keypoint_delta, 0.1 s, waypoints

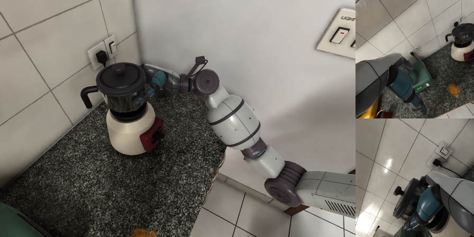R -142 376 423, -72 -5 -69, -69 1 72, 119, tips 20 -7 152, 29 133 150, 6 130 154. L -114 194 -63, 0 100 0, 88 0 -47, 119, tips 21 14 152, 30 -130 154, 6 -130 154. Camera 622, 2 77 64, 100 -3 0

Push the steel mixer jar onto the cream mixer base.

R500503500490503511510501489t502519503i500488503m500490501 L500500500
